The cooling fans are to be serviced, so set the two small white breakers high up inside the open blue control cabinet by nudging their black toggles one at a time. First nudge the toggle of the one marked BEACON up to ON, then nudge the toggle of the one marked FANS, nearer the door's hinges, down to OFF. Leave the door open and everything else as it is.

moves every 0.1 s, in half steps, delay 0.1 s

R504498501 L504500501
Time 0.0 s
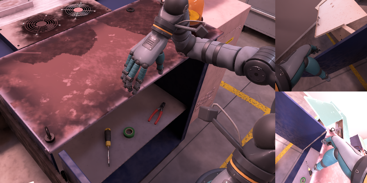C546 R514622381500600500429500429096t515488623i521606624m504606625r487607622l472604602e551626433 L535622286500600500570500571096t515512623i521394624m504394625r487393622l472396602e611599280

R504494501 L504494501
R502482500e500482500 L504480501e497482503
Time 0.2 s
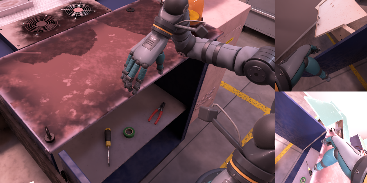C546 R514622381500600500429500429096t515488623i521606624m504606625r487607622l472604602e551626433 L535622286500600500570500571096t515512623i521394624m504394625r487393622l472396602e611599280

R502466498e500464500 L504464501e498464502
R504452499e500454500 L504454499e497454503
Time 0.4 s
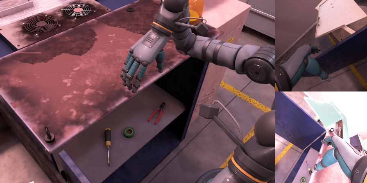C546 R514619381500600500429500429096t515488623i521606624m504606625r487607622l472604602e551624433 L535619286500600500570500571096t515512623i521394624m504394625r487393622l472396602e611598280

R506446501e498448500 L504448499e497452505
R504446501e498448502 L504446501e496452507
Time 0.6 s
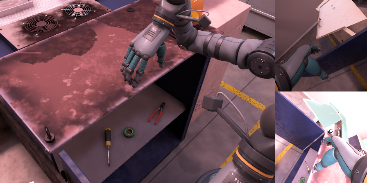C546 R514613381500600500429500429096t515488623i521606624m504606625r487607622l472604602e551619433 L535614286500600500570500571096t515512623i521394624m504394625r487393622l472396602e611592280

R502458500e500458500 L504458501e497460505
R502462500e500462500 L504462501e497462503
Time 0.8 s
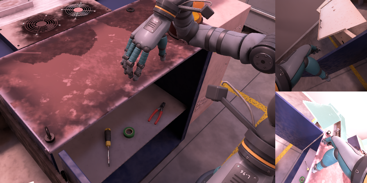C546 R514608381500600500429500429096t515488623i521606624m504606625r487607622l472604602e551613433 L535608286500600500570500571096t515512623i521394624m504394625r487393622l472396602e611587281

R504464499e502464500 L502466500e498464502
R504476499e504476501 L504478499e498472500
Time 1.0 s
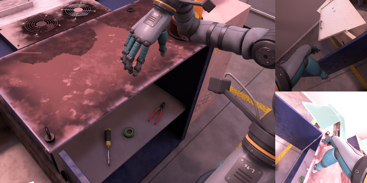C546 R514604381500600500429500429096t515488623i521606624m504606625r487607622l472604602e551609433 L535604286500600500570500571096t515512623i521394624m504394625r487393622l472396602e611583281

L504492499
hold
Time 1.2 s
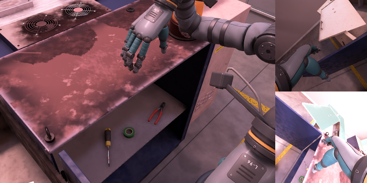C546 R514602381500600500429500429096t515488623i521606624m504606625r487607622l472604602e551606433 L535602286500600500570500571096t515512623i521394624m504394625r487393622l472396602e611579280

hold
hold
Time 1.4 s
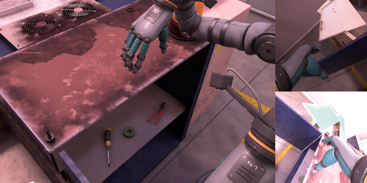C546 R514602381500600500429500429096t515488623i521606624m504606625r487607622l472604602e551606433 L535602286500600500570500571096t515512623i521394624m504394625r487393622l472396602e611579280

hold
Rt504502501i500502499
Rt531521502i501510496m500507499r500502499
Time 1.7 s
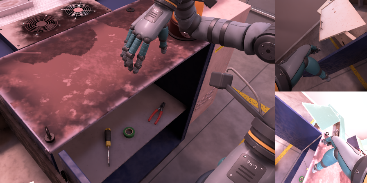C546 R514602381500600500429500429096t515488623i521606624m504606625r487607622l472604602e551606433 L535602286500600500570500571096t515512623i521394624m504394625r487393622l472396602e611579280

Rt555551491i503526485m500518496r499512496l498504498
Rt553577471i505533477m500531489r497520491l494509493
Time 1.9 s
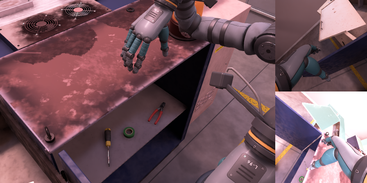C546 R514602381500600500429500429096t536499625i522611622m504611625r487608621l472605602e551606433 L535602286500600500570500571096t515512623i521394624m504394625r487393622l472396602e611579280

Rt518587455i505527478m500536480r496532480l490515487
Rt489566461i503517483m501523485r496524483l491515485
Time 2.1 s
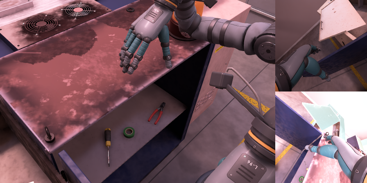C546 R514602381500600500429500429067t578551606i525632609m504633618r485623615l468609599e551606433 L535602286500600500570500571096t515512623i521394624m504394625r487393622l472396602e611579280

Rt479535479i501507492m501511490r498513488
Rt487511495i500502498m500504496r499501498l497503496
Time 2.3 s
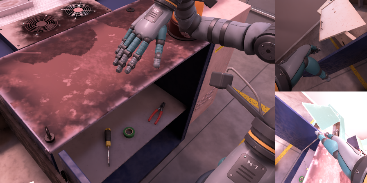C546 R514602381500600500429500429035t568595578i527642599m504648607r483641602l462618591e551606433 L535602286500600500570500571096t515512623i521394624m504394625r487393622l472396602e611579280

Rt493500504i501493507m500487510r500493506l499502498
Rt492491512i502483514m500430520r503450522l501481512
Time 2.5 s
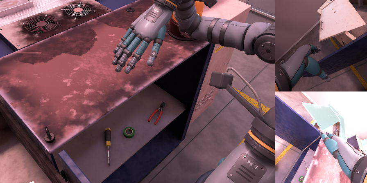C546 R514602381500600500429500429030t560600577i526641600m504650605r483641601l461619590e551606433 L535602286500600500570500571096t515512623i521394624m504394625r487393622l472396602e611579280

Rt485484515i503480516m501395487r506407500l510440510
Rt477482512i502478513m501414450r507409453l516421479
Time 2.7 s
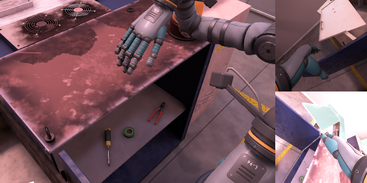C546 R514602381500600500429500429006t554595585i528630611m504602626r484609620l462607599e551606433 L535602286500600500570500571096t515512623i521394624m504394625r487393622l472396602e611579280

Rm501463442r505451438l512444452
Rt489493502i500492504m500495469
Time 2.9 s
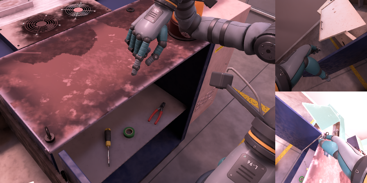C546 R514602381500600500429500429000t539583593i529616619m505541583r490538583l473543587e551606433 L535602286500600500570500571096t515512623i521394624m504394625r487393622l472396602e611579280

Ri499496502l503500481
Rt499498501m500500497r500501497l501501495
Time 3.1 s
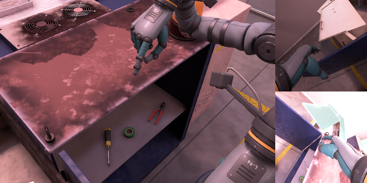C546 R514602381500600500429500429000t534580594i529612620m505540567r490537562l477537560e551606433 L535602286500600500570500571096t515512623i521394624m504394625r487393622l472396602e611579280

R503508495502500502500
R502530482505498503500t500499500l500500499
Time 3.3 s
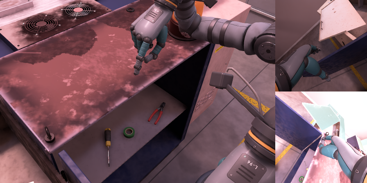C546 R514602381499600500429500429000t532579594i529610622m505540564r490538559l478537555e551606433 L535602286500600500570500571096t515512623i521394624m504394625r487393622l472396602e611579280

R500554469509498504500
R500576461513498507500 L504500501
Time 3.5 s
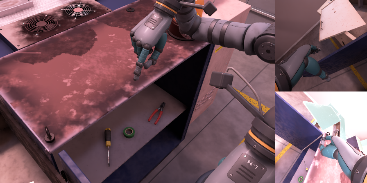C546 R513607379498600503430501429000t532578595i529610622m505540564r490538559l478537555e552607433 L535602286500600500570500571096t515512623i521394624m504394625r487393622l472396602e611579280

R501588457514496509500
R504592460514494511500
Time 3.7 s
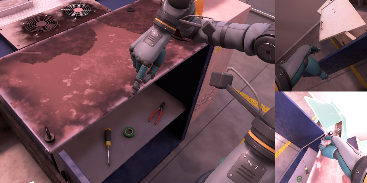C546 R513616374496600509431503428000t532578594i529610622m505540564r490538559l478537555e553609433 L535602286500600500570500571096t515512623i521394624m504394625r487393622l472396602e611579280

R507596467514494511500
R512598472516494514500
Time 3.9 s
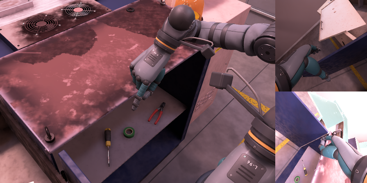C546 R513627370491599514432505427000t532578594i529610622m505540564r490538559l478537555e555612433 L535602286500600500570500571096t515512623i521394624m504394625r487393622l472396602e611579280

R516600481516494514500e520516510
R520600492513492515500e530520514
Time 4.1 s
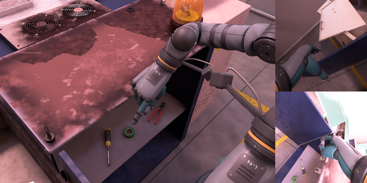C546 R514638368486597520434506425000t532578594i529610622m505540564r490538559l478537555e556614434 L535602286500600500570500571096t515512623i521394624m504394625r487393622l472396602e611579280

R523598505511492517500e544530515
R528596520511492517500e557536518
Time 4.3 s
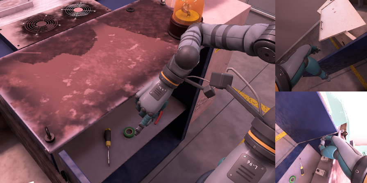C546 R516649367480595525436506424000t532578594i529610622m505540564r490538559l478537555e560616435 L535602286500600500570500571096t515512623i521394624m504394625r487393622l472396602e611579280

R530592533512494519500e571534523
R529586545512496521500
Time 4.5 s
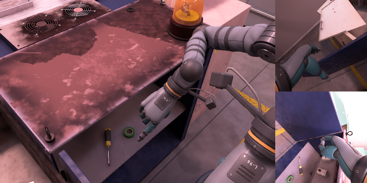C546 R518660370474592528437506422000t532578594i529610622m505540564r490538559l478537555e566620438 L535602286500600500570500571096t515512623i521394624m504394625r487393622l472396602e611579280

R523580556512500521500
R511576564513506523500
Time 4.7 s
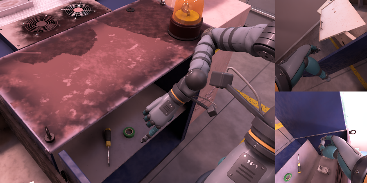C546 R521669376466589532438504422000t532578594i529610622m505540564r490538559l478537555e575623441 L535602286500600500570500571096t515512623i521394624m504394625r487393622l472396602e611579280

R497568565517510526500
R484556558519514525500
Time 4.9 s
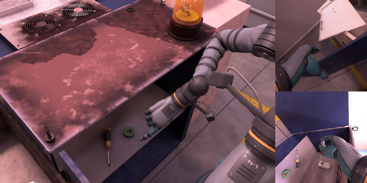C546 R521677383460583537435503424000t532578594i529610622m505540564r490538559l478537555e585626442 L535602286500600500570500571096t515512623i521394624m504394625r487393622l472396602e611579280

R473544550519518525500
R467536542520518523500
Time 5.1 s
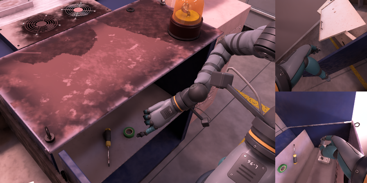C546 R518683390455577546430502428000t532578594i529610622m505540564r490538559l478537555e592630441 L535602286500600500570500571096t515512623i521394624m504394625r487393622l472396602e611579280

R467530538522518521500
R467526538524518521500
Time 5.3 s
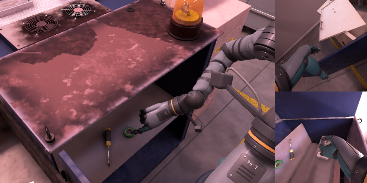C546 R514686395452569555425501434000t532578594i529610622m505540564r490538559l478537555e595634437 L535602286500600500570500571096t515512623i521394624m504394625r487393622l472396602e611579281

R468524536522518521500
R470522535522516521500e492532461
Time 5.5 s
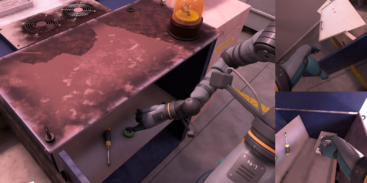C546 R510689399452559564421501439000t532578594i529610622m505540564r490538559l478537555e595639432 L535602286500600500570500571096t515512623i521394624m504394625r487393622l472396602e611579281

R474518535524516521500e487528463
R476516534524516521500
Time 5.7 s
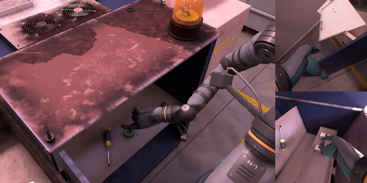C546 R507691403451550572417500444000t532578594i529610622m505540564r490538559l478537555e595643428 L535602286500600500570500571096t515512623i521394624m504394625r487393622l472396602e611579280

R479514530523514519500
R487510524519510514500
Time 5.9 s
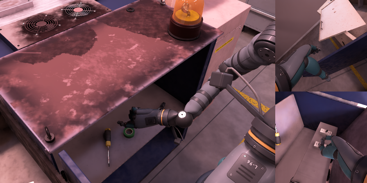C546 R504693407453539579414498450000t532578594i529610622m505540564r490538559l478537555e594646424 L535602286500600500570500571096t515512623i521394624m504394625r487393622l472396602e611579280

R493506515512506509500
hold
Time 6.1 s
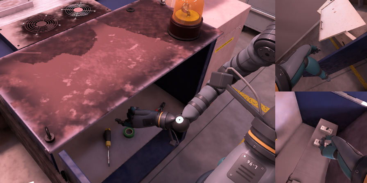C546 R502694410454531583412497452000t532578594i529610622m505540564r490538559l478537555e592647420 L535602286500600500570500571096t515512623i521394624m504394625r487393622l472396602e611579280

hold
hold
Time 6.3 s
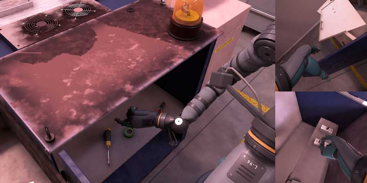C546 R502694410454530584412497453000t532578594i529610622m505540564r490538559l478537555e592648420 L535602286500600500570500571096t515512623i521394624m504394625r487393622l472396602e611579280

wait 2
R503496503
hold
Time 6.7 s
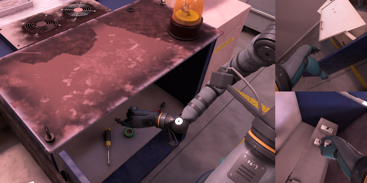C546 R502694410454530583412497453000t532578594i529610622m505540564r490538559l478537555e592648420 L535602286500600500570500571096t515512623i521394624m504394625r487393622l472396602e611579280

hold
hold
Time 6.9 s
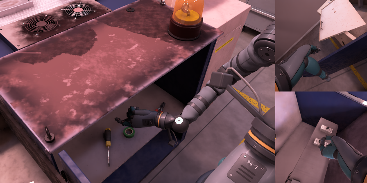C546 R502694410454530583412497453000t532578594i529610622m505540564r490538559l478537555e592648420 L535602286500600500570500571096t515512623i521394624m504394625r487393622l472396602e611579280

R492512509
R480526518
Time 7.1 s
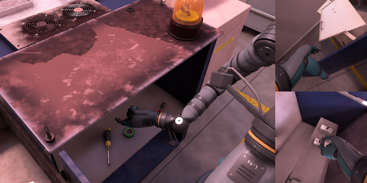C546 R502694411454530583412497453000t532578594i529610622m505540564r490538559l478537555e592648420 L535602286500600500570500571096t515512623i521394624m504394625r487393622l472396602e611579280

R471526522500500502500
R470522526
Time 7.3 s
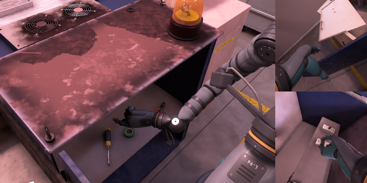C546 R499697413454530584412497453000t532578594i529610622m505540564r490538559l478537555e590648419 L535602286500600500570500571096t515512623i521394624m504394625r487393622l472396602e611579280

R472512527
R472500525
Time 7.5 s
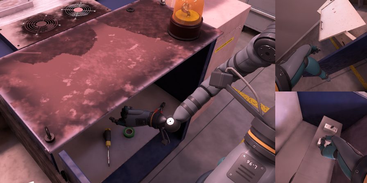C546 R495700416454530584412496453000t532578594i529610622m505540564r490538559l478537555e587648418 L535602286500600500570500571096t515512623i521394624m504394625r487393622l472396602e611579281

R479490520
R489482512
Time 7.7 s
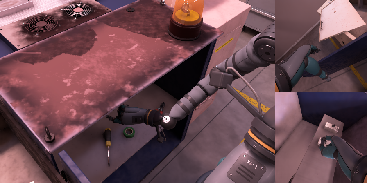C546 R492700419454530584412496453000t532578594i529610622m505540564r490538559l478537555e585647418 L535602286500600500570500571096t515512623i521394624m504394625r487393622l472396602e611579280

R497478505
R500476502
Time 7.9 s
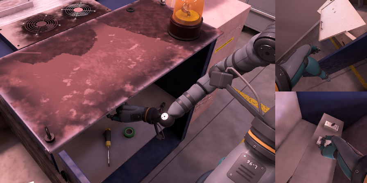C546 R491698420454530583412496453000t532578594i529610622m505540564r490538559l478537555e584647419 L535602286500600500570500571096t515512623i521394624m504394625r487393622l472396602e611579280

R500474500502502502500
R500474502502502502500
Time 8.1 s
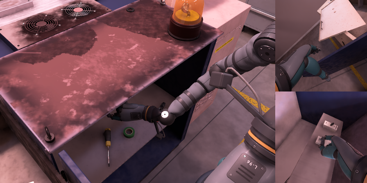C546 R491696419454530583412497453000t532578594i531609622m505540564r490538559l478537555e585646420 L535602286500600500570500571096t515512623i521394624m504394625r487393622l472396602e611579280

R502482502
R504494501
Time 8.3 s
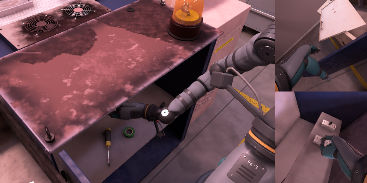C546 R491693420454530584412496453000t532578594i529610622m505540564r490538559l478537555e585646421 L535602286500600500570500571096t515512623i521394624m504394625r487393622l472396602e611579280

hold
hold
hold
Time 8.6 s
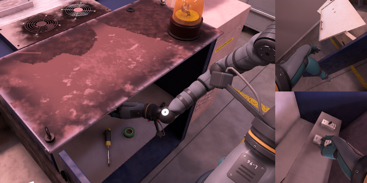C546 R491693420454530584412496453000t532578594i529610622m505540564r490538559l478537555e585646422 L535602286500600500570500571096t515512623i521394624m504394625r487393622l472396602e611579280

hold
R502498480500500502500
R498494459501498504500
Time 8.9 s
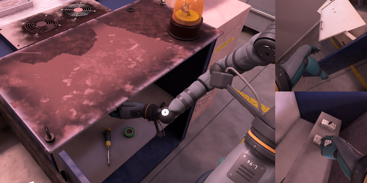C546 R491693420454530584412496453000t532578594i529610622m505540564r490538559l478537555e585646422 L535602286500600500570500571096t515512623i521394624m504394625r487393622l472396602e611579280

R486484448501498504500
R475474446501498504500
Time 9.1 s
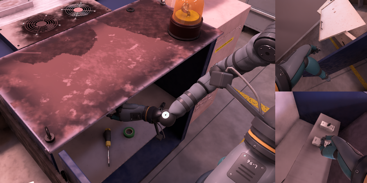C546 R490692415453529584412495453000t532578594i529610622m505540564r490538559l478537555e584647419 L535602286500600500570500571096t515512623i521394624m504394625r487393622l472396602e611579280

R463470445501498504500
R455472450501498504500
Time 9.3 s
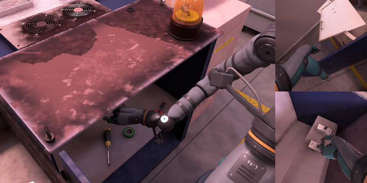C546 R487690409453528584412494452000t532578594i529610622m505540564r490538559l478537555e582648415 L535602286500600500570500571096t515512623i521394624m504394625r487393622l472396602e611579280

R449478459501498504500
R447484470501498504500
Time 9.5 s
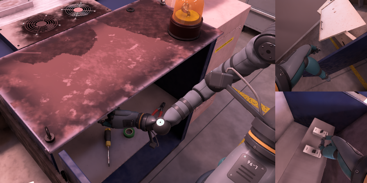C546 R482687403452526583413493452000t532578594i529610622m505540564r490538559l478537555e578649411 L535602286500600500570500571096t515512623i521394624m504394625r487393622l472396602e611579280

R451492481501498504500
R459502491501498504500
